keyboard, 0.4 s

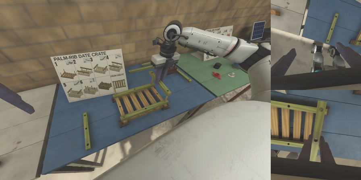R 142 366 396, 0 100 -1, 92 1 38, 21. L -333 212 71, 0 100 0, 66 0 75, 128. Base. Camera 1331, 0 75 67, 100 0 0

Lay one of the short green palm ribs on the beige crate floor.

R> d9 f2 w4 x21
